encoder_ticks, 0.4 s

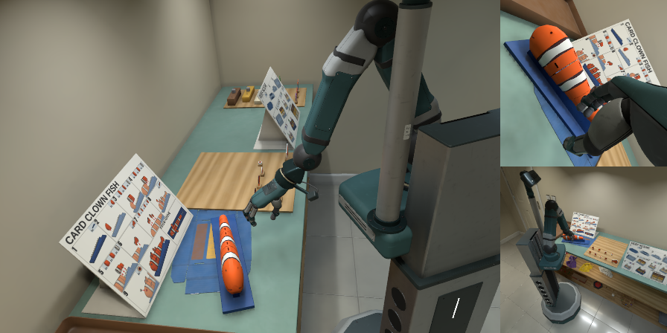R joints -73 18 142 -23 -20, 180 411 949, 24 6 -97, 1 100 7, 45, tips 15 16 125, 24 77 126, 7 77 126. Torso joints 673. Base. Camera -623 618 1637, 83 -19 -52, -28 -96 -9
1213,2253,3664,1790,1817,45,15,16,125,24,77,126,7,77,126,673,0,0,2048

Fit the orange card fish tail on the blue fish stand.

1213,2254,3663,1789,1817,45,15,17,125,24,77,126,7,77,126,673,-45,5,1900
